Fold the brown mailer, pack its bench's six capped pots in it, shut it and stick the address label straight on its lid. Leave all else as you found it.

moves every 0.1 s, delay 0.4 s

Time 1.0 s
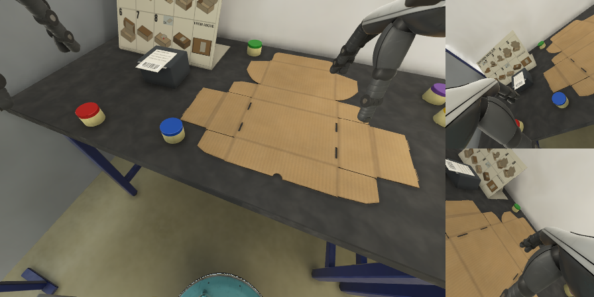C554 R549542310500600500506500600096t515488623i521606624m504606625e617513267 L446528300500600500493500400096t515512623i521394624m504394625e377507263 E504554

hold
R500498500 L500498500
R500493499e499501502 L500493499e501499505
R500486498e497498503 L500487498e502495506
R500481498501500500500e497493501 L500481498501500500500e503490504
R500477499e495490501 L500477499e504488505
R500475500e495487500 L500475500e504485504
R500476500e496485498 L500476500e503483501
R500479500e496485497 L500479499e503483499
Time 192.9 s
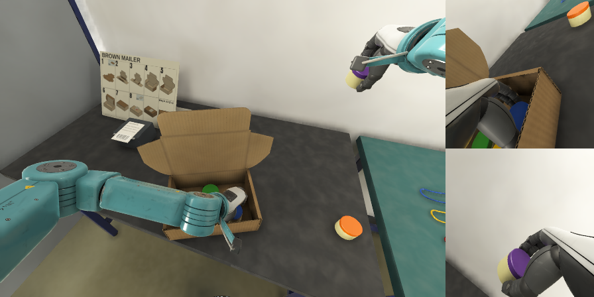C546 R577542349517586547528450582048t515514624i521579626m503578625e621541270 L508631309503600504444505417073t515497625i521410626m504409626e420575297 E504546

L500464499e503481508
L500483500
hold
hold
hold
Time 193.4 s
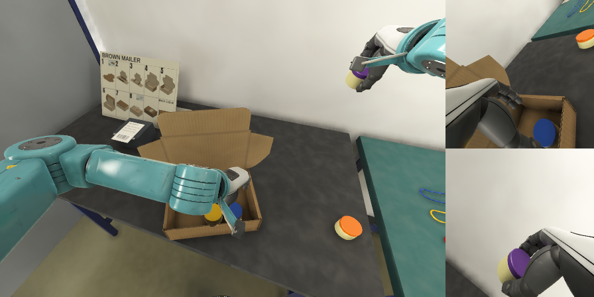C546 R577542349517586547528450582048t515514624i521579626m503578625e621541270 L508606309504600505444506417073t515497625i521410626m504409626e420563303 E504546

hold
hold
L500501499
hold
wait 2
L500476500500496500500t500506500i500493500m501494500
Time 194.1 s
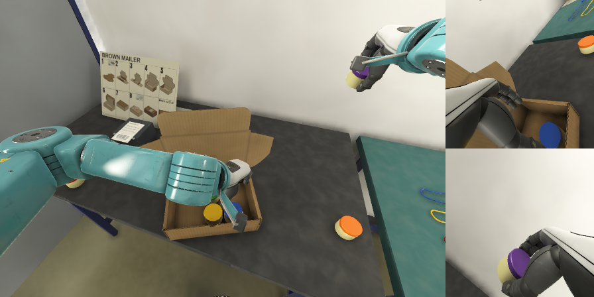C546 R577542349517586547528450582048t515514624i521579626m503578625e621541270 L508601309503600504444505417073t515497625i521410626m504409626e421560304 E504546

L500452500500492500500
L500443500499490500500e516467511
L500444500499489500500e516463510
L500443500499489500500e513450508
L500443500499490500500e509437503
L500443499499490500500e505430496
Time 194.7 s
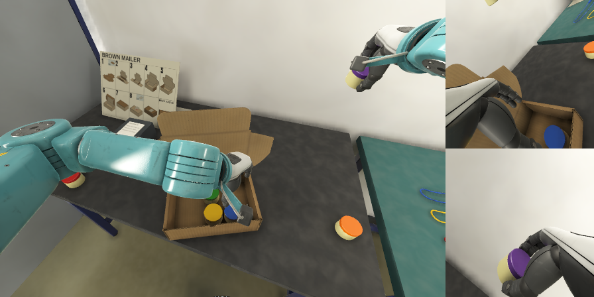C546 R577542349517586547528450582048t515514624i521579626m503578625e621541270 L508594309503600505447506415080t515500625i521405626m504406626e424556305 E504546

Re500501500 L498444500499489500500e501431488
L489449502499487499500e493438482
L478457505499484499500e484448478
L467473508499482499500e476466480
L459487510499481499500e469477480
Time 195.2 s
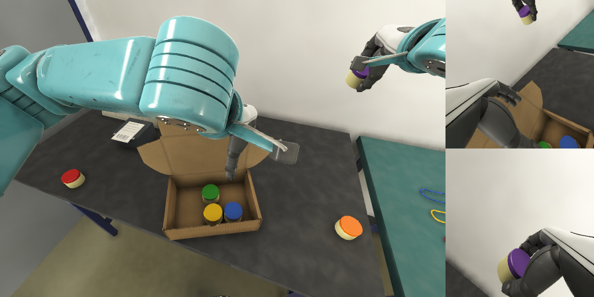C546 R577542349517586547528450582048t515514624i521579626m503578625e621541270 L508564309503600503464504407085t515503625i521403626m504403626e429527308 E504546

L454496511499480500500e466485481
L452499510499480500500e466488479
L452500510498481500500e467495481
L453500511498481500500e469496481
L453500512499480500500e471497480
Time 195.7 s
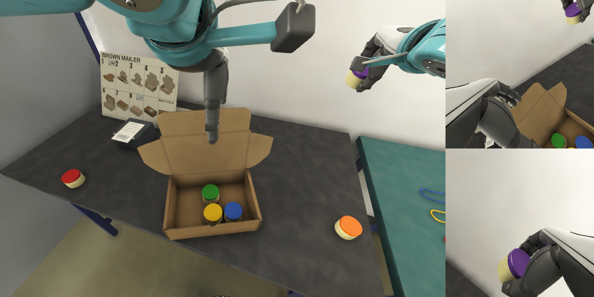C546 R577542349517586547528450582048t515514624i521579626m503578625e621541270 L495542312504600503496503400085t515503625i521403626m505403626e419503297 E504546

L453500511499480500500e472500481
L452500511499481500500e474500479
L452500511499481500500e476501479
Rt501517497m501495499 L453500510499481499500e480500479
L453500511499480499500e481503482
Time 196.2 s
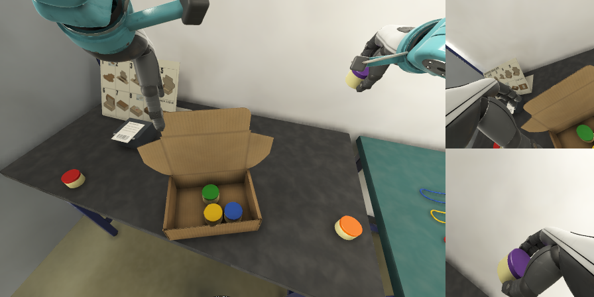C546 R577542349517586548528450582048t515514624i521579626m503578625e621541270 L469542318505600502532500405085t515503625i521403626m505403626e402500287 E504546

L452500511499480500500e482508486
L452501511498481500500e484510488
L453500511499481500500e487505486
L453499511499480500500e489504488
L453499510499480500500e490507491
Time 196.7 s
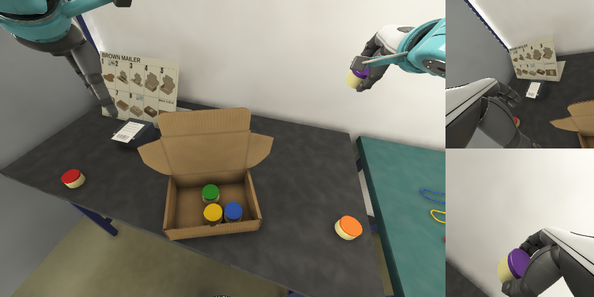C546 R577542349517586548528450582049t515514624i521579626m504578625e621541270 L443542324506600501564497423085t515503625i521403626m505403626e389501276 E504546

L453500511499481500500e491509494
L452501511499481500500e493508496
L452501511499481500500e495506497
L453500510499480500500
L453500511499480500500
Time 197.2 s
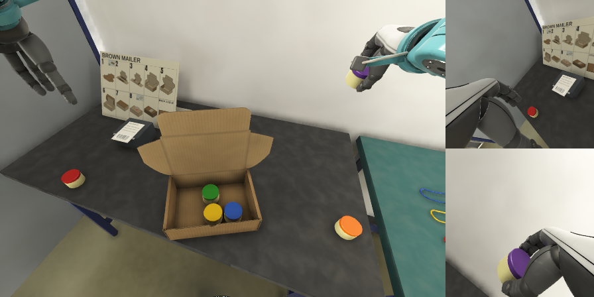C546 R577542349517586548528450582049t515514624i521579626m504578625e621541270 L417542330507600501587494451085t515503625i521403626m505403626e382505269 E504546

L453500511499481500500
L453502511499481500500
L454509511499481500500e504502508
L458519511499483500500e504504509
L471535508500488500500
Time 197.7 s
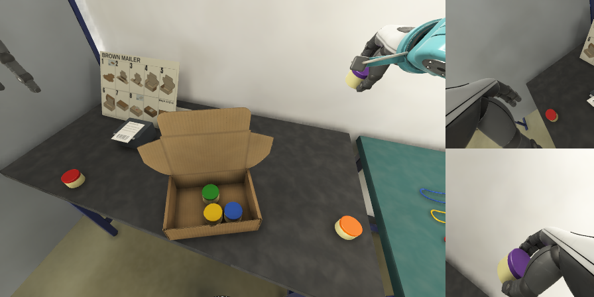C546 R577542349517586547528450582049t515514624i521579626m504578625e621541270 L392542335509600501599492486085t515503625i521403626m505403626e379509268 E504546

L485549504500494501500
L494555502500498501500
L499556501
L501557501
L500556500
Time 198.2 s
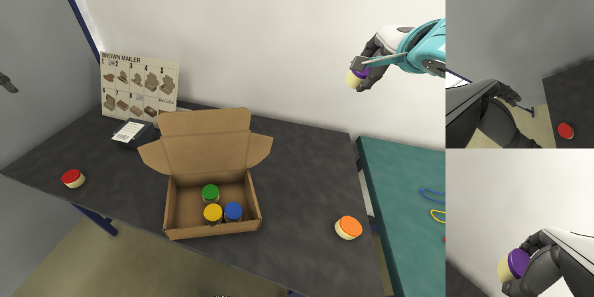C546 R577542349517586547528450582049t515514624i521579626m504578625e621541270 L370548340510600501598490516085t515503625i521403626m505403626e380512272 E504546

Rt502517497 L500556500
L500556500
L501556500
L501552500e502522507
L500533500e501517504
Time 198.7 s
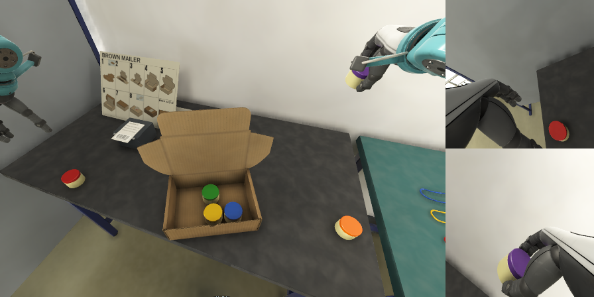C546 R577542349517586547528450582049t515514624i521579626m504578625e621541270 L368581341509600501598491519085t515503625i521403626m505403626e377524273 E504546

Le499508499
hold
hold
hold
hold
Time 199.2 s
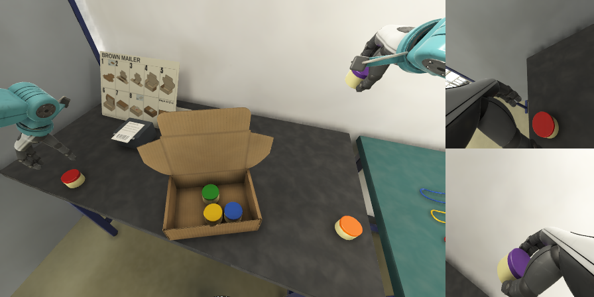C546 R577542349517586547528450582049t516514624i521579626m504578625e621541270 L368608341509600501598491519085t515503625i521403626m505403626e377534276 E504546

L498520501t500496500i500504500m500504500
L496539502
L496548502t500496500i500504500m500504500
L498545502t500496500i500504500m500505500
L499536501i500504500e510514512
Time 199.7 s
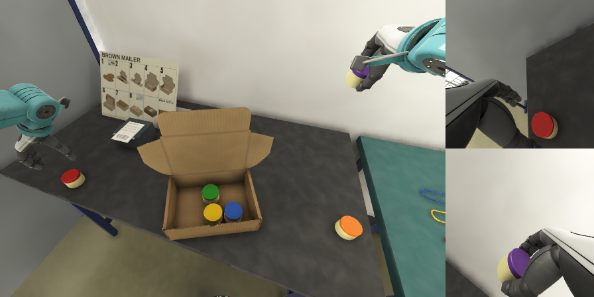C546 R577542349517586547528450582049t516514624i521579626m504578625e621541270 L368608341509600502598491519085t515503625i521403626m505403626e377535276 E504546

L500525500t500497500i500504500m500505500
L500513500t500497500i500504500m500505500
Lt500497500i500504500m500505500
L500500500t500497500i500504500m500505500
Lt500496500i500504500m500505500
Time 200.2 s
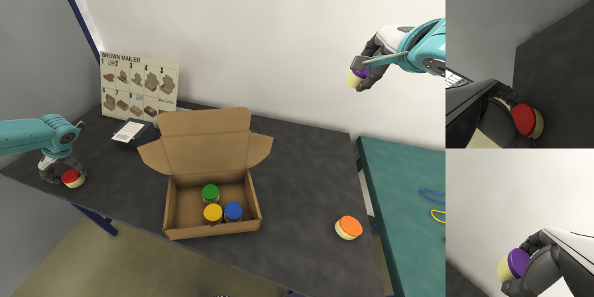C546 R577542349517586547528450582049t516514624i521579626m504578625e621541270 L367629341509600501598491519072t515497625i521410626m505410626e382543282 E504546

Li500504500m500505500
Lt500496500i500504500m499506500
Lt500496500i500505500m499506500
Lt500496500i500505500m500506500
Lt500501500i500505500m500501500
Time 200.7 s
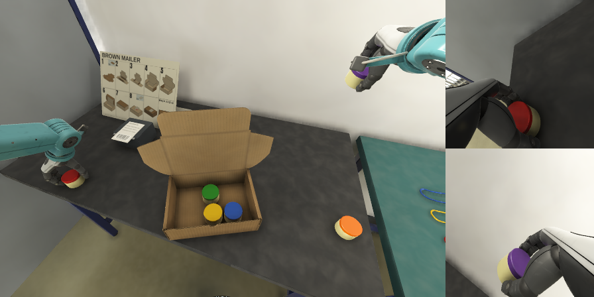C546 R577542349517586547528450582049t516514624i521579626m504578625e621541270 L367633341509600501598491519060t515492625i521416626m505419626e383545283 E504546

Li500506500m500500499
Li500506500
Lt500497500i500502500m500502500
Lt501489499i500504499m500504499
Lt501483498i500507498m500506499
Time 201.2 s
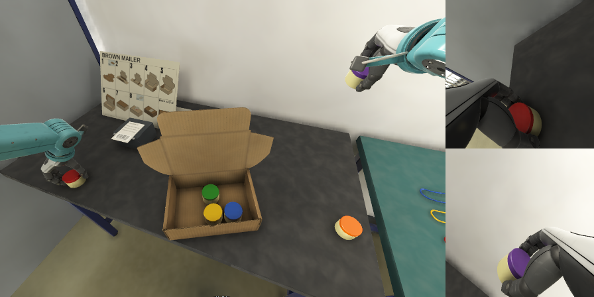C546 R577542349517586547528450582049t516514624i521579626m504578625e621541270 L367633341509600501598491519052t515490625i521424626m504424626e383545283 E504546

R496500498500499500500 L500496500t501482498i500509498
R479499491498492500500 L500478500t500482498i499511498m500508499
R461499483496485499500 L500458500t500483498i499512498
R452499479495482499500t500517498i500490499e491494511 L499448499m501508498
R450499478495481499500e489494513 L501449500500501500500t501483498i500511498
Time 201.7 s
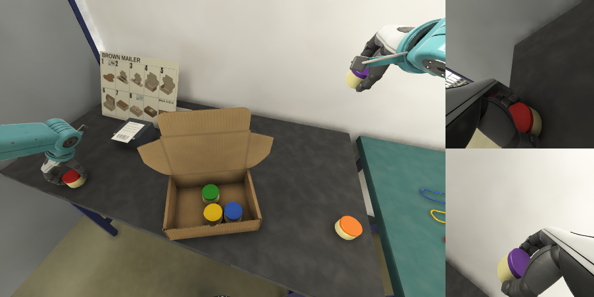C546 R577542349517586547528450582049t516514624i521579626m504578625e621541270 L367632341509600501598491519049t516489624i521425625m504425625e383545283 E504546

R450500479495481498500e487494515 L513458503501507501500
R450500479495481498500 L525467506502514503500
R450500479495481499500 L529471507502518504500
R450499479495481499500 L530472507502519504500
R450499480495481499500 L530472507502519503500
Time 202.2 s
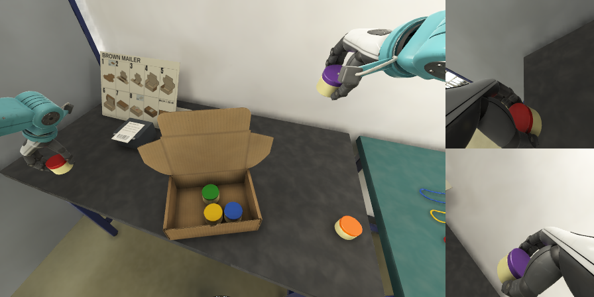C546 R558542340506589545506455589049t515514624i521579626m504578625e617540275 L367612342509600502598491518048t515489624i521426625m504425626e378537277 E504546

R450499480495481499500 L530471507502519503500e500488499
R451499479495481499500 L530471507502519503500
R451500479496481499500 L531471507502519503500
R450500480496481499500e470494517 L531472506502519503500
R449499480495481499500 L530472507503519503500e503489501
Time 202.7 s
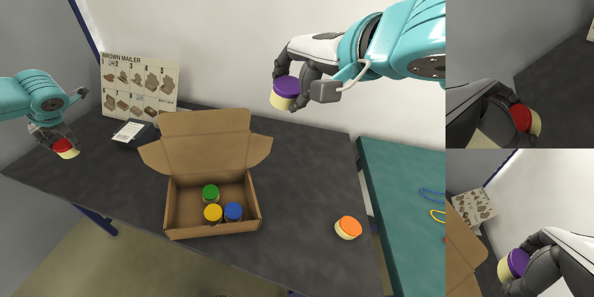C546 R527542328494593536469464588049t515514624i521579626m504578625e606537285 L383595346503600504599498483047t515489624i521427625m504425626e376532274 E504546

R450499480495481499500 L530471507503519503500e504488502
R450500479495482499500 L530471507502519503500e506487504
R451506480495482499500 L530472506502519503500
R454514482496483499500 L530471507503519503500
R467531487497488500500 L530471506503518504500
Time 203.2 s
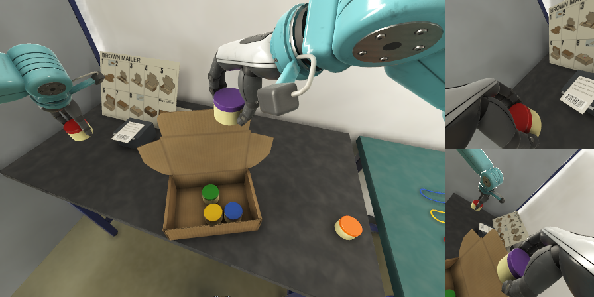C546 R500542316486596524439473575049t515514624i521579626m504578625e590534294 L399579349499600509586506450047t515489624i521427625m504425626e377526274 E504546

R482545492499493500500 L530471506502518504500
R494553497 L531471507502519503500
R499556499500499501500 L530471507502519503500e507487503
R500556500 L530472507502519503500e508486503
R500556500 L530471507503519503500e508487503
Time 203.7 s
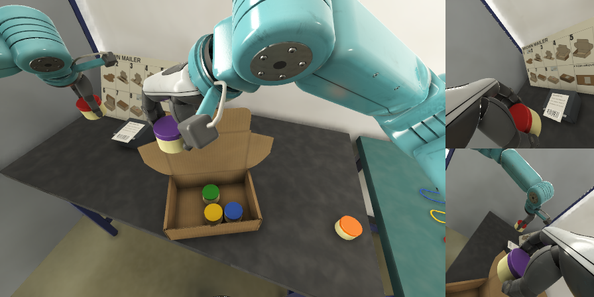C546 R478552306484598512420479557049t515515624i521579626m504578625e572537300 L415564353496599514563514424047t515489624i521427625m504425626e380520276 E504546

R501556500 L530471506503519503500
R501556500 L527473506502518503500
R501556500 L517483504502511502500
R500552500e505527487
R500532500
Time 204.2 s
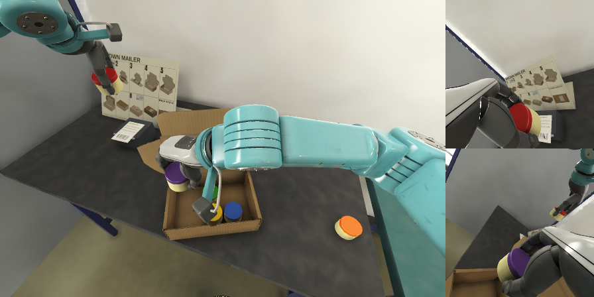C546 R477582306483598512419479555049t515515624i521579626m504578625e575556297 L432548357495598520532520407047t515489624i521427625m504425626e384513278 E504546

R500511499t502517497
hold
hold
hold
hold
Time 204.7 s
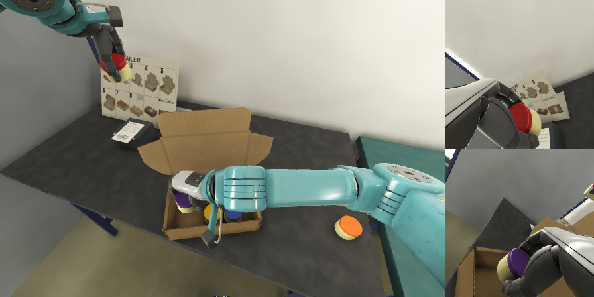C546 R477605306483598512419479555049t515515624i521579626m504578625e578572291 L438542359496597523519523404047t515489624i521427625m504426626e386510279 E504546

R500499501
R500498501
hold
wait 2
R499522500
R499543501500499500500
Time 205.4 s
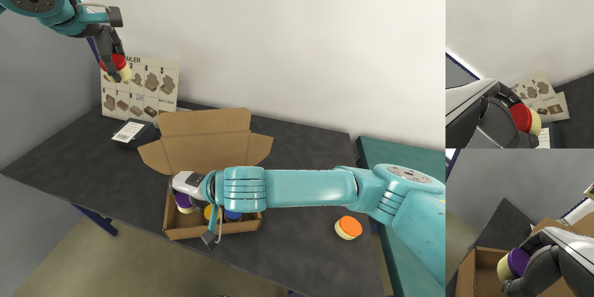C546 R477605306483598512419479555048t516515624i521579626m504578625e578572291 L437542359496597523519523404047t515489624i521427625m504426626e386510279 E504546

R500551501
R500547500
R500538499e499516490
R500526499
R500512500500500500500
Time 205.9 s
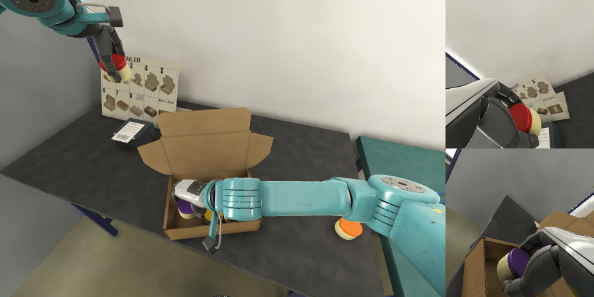C546 R476616306483598512419479554048t516515624i521579626m504578625e578576288 L437542359496597522519523404047t515489624i521427625m504426626e386510279 E504546

hold
hold
R500500500
hold
hold
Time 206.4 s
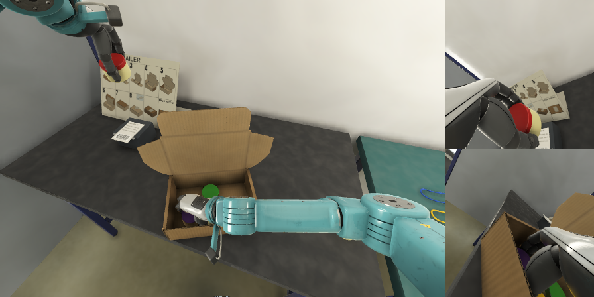C546 R476631306483598512419479554048t516515624i521579626m504578625e578584283 L437542359496597523519523405047t515489624i521427625m504426626e386510279 E504546

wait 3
R500501500t500508499i500495499m500498500
Rt499500500i500499500m500499500
Rt500499500i500501500m500501500
Rt500499500i500502500m500502500
Rt500498500i500502500m500502500
Rt500498500i500503500m500503500
Rt500492500i500507500m500508500
Rt500491500i500508500m500510500
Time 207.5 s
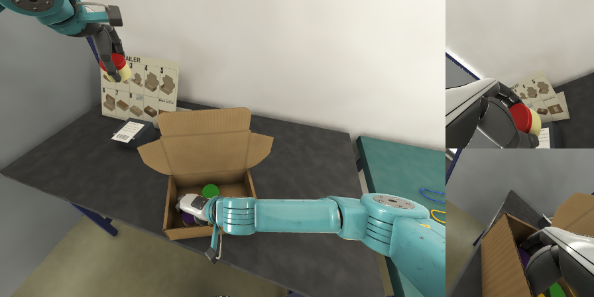C546 R476631306483598512419479554051t516513624i521580626m504578626e578584283 L437542359496597523519523405047t515489624i521427625m504426626e386510279 E504546

Rt500492500
Rt499493500
hold
Rt499495500 Lt502482498i499509498m500508497
hold
hold
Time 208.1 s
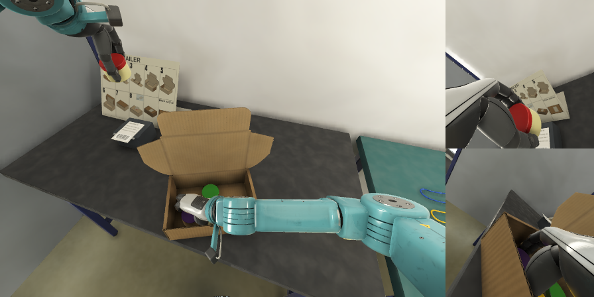C546 R476631306483598512419479554067t516506624i522589626m504589626e578584283 L437542359496597523519523405047t515489624i521427625m504426626e386510279 E504546

R501491499t500497499
R501472499t500498499
R500457501t500501500
R500453501t500503500
R499454500e498474515
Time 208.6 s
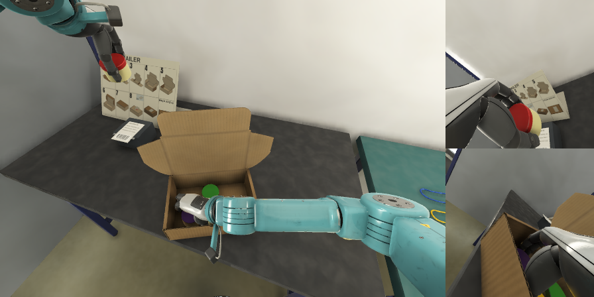C546 R476631306483598512419479554074t515501625i522590626m504591626e578584283 L437542359496597523519523405047t517489624i521427625m504426625e386510279 E504546

R499454500e497472515 Lt500482498
R500464500
R500483499
R500496500
hold
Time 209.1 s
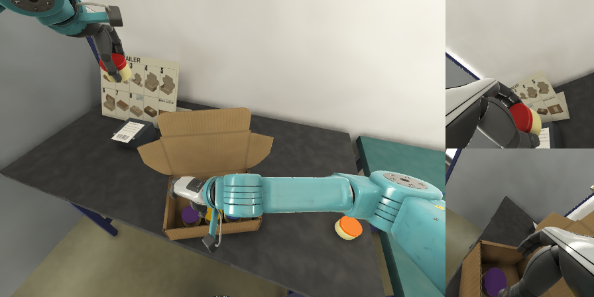C546 R476608306483598512419479554072t515503624i522590626m504591626e578575289 L437542359496597523519523405047t517489624i521427625m504426625e386511279 E504546

hold
Lt499482498
R500496500500501500500t500497500i500503500m500503500
R500477500499504500500t500494500i500507500m500506500
R500456500499506500500
R499446499499507500500
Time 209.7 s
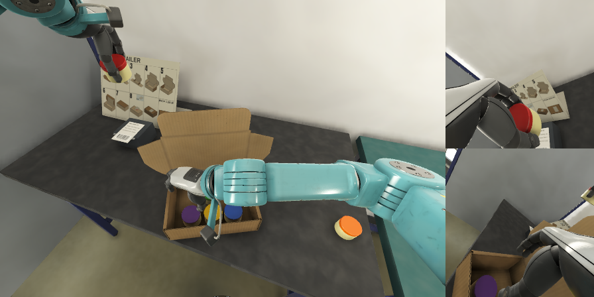C546 R476601306483598512419479554072t515503624i522590626m504591626e577569292 L437542359496597522519523404047t516489624i521427625m504426625e386510279 E504546

R499445499499508500500e486467514
R500445500499509500500e487464513
R503447500498510500500
R511454499498513500500
R520464498497516500500
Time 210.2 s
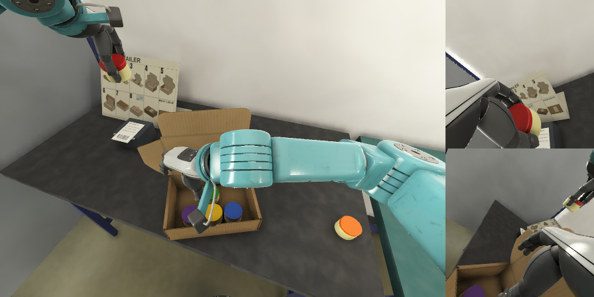C546 R476583306483598512424480562084t515497624i522597626m504596626e574562296 L437542359496597523519523405047t515489624i521427625m504426625e386510279 E504546

R527477498497518501500e511470500
R531488499497518501500e521465497
R534495498497518500500e522471495
R535499498497519500500e520483495
R534500498497519500500e520483494
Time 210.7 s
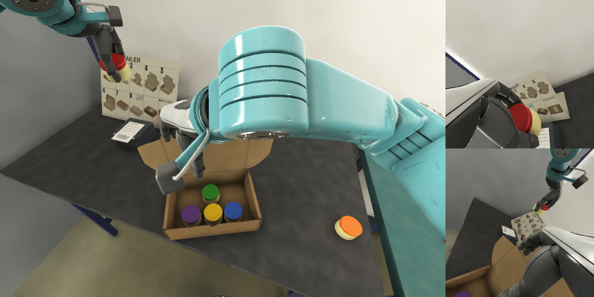C546 R481560306485598512439482577085t515497624i522597626m504597626e569545300 L437542359496597523519523405047t515489624i521427625m504426625e386510279 E504546

R534500498497519500500e522475491
R535500498497518500500e525470487
R535500498497518500500e525470485
R534500498497519500500e521472484
R534499498497519500500e521472482
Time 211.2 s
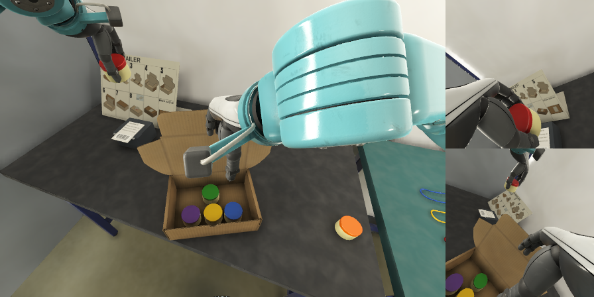C546 R501557304488599511472486595085t515497624i522597626m504597626e580532297 L437542359496597522519523404047t515489624i521427625m504426625e386510279 E504546

R533499498496518500500e520473480
R533498499496518500500e519476479
R533498501497519500500e519481480
R533498502497519500500e517484480
R533498501497519500500e515487481
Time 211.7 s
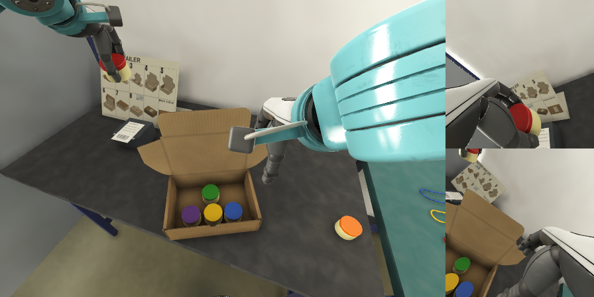C546 R520557303491599509507491599085t515497624i522597626m504597626e593517289 L437542359496597523519523405047t515489624i521427625m504426625e386511279 E504546

R534498500497519500500e516487479
R535499499497519500500e517489478
R535500498497518500500e517491477
R536501496497518500500e517494477
R536502495497519500500e516495477
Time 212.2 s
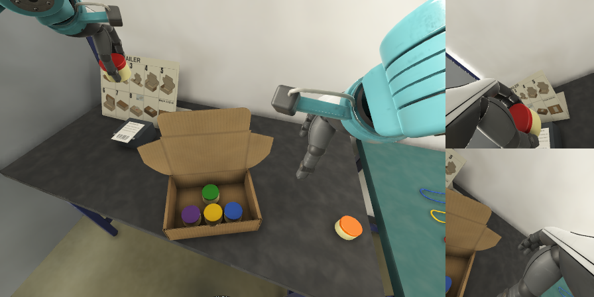C546 R538556304492599506541497591085t515497624i522597626m504597626e603507278 L437542359496597523519523405047t515489624i521427625m504426625e386510279 E504546

R536502494497519500500e516500480
R535502494497519500500e515501480
R535501496497518500500e513501480
R535500497497518500500e513503481
R535500498497519500500e511502482
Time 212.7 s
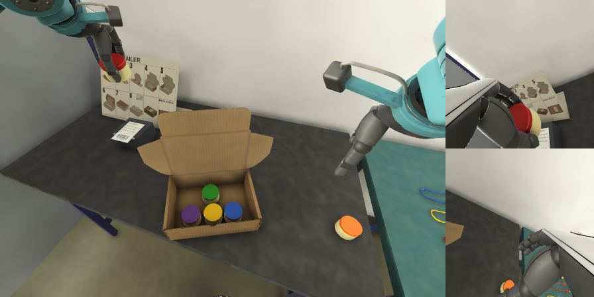C546 R557557302493600503570503572085t515497624i522597626m504597626e613503266 L437542359496597523519523404047t515489624i521427625m504426625e386510279 E504546

R535502498497519500500e510504484
R535507498497519500500e511510487
R533515498497518500500
R525531498498513500500
R516545499499508499500
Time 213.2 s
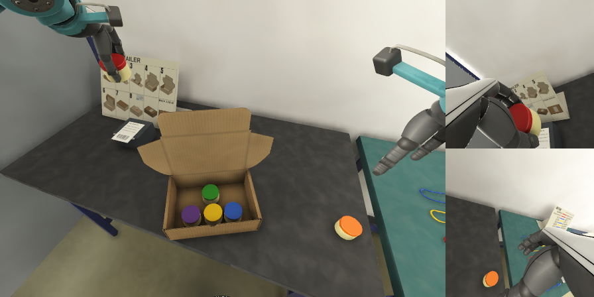C546 R576557300492600500590507543085t515497624i522597626m504597626e620504255 L437542359496597523519523405047t515489624i521427625m504426625e386510279 E504546

R508552500499504499500
R502554500
R500555500
R500554500501500500500
R500554500
